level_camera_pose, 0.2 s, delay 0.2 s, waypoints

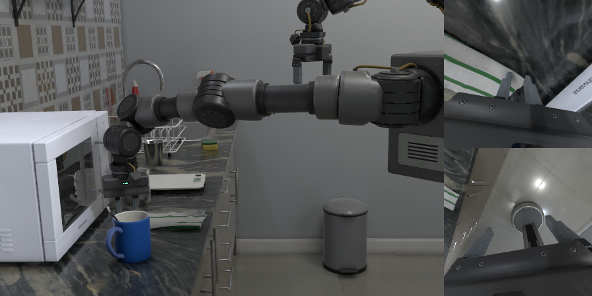R 249 161 1545, 0 100 0, 76 0 65, 110. L -253 462 1326, 0 100 0, -97 0 -24, 26. Camera 482, -1 21 98, 100 3 0
R562540636500600500576500565110 L437615581500600500403500476026

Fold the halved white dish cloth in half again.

L437617581500600500403500476026
